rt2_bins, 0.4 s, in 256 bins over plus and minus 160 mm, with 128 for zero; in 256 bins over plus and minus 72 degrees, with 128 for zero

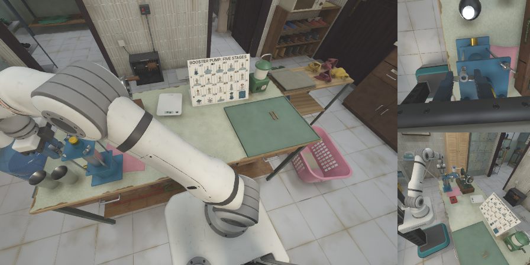R 411 539 303, 0 0 -100, 100 -4 0, 35. Base. Camera -7 128 801, 56 -17 -81, -30 -96 0

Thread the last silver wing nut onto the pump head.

0 128 128 125 128 128 128 255 128 128 128
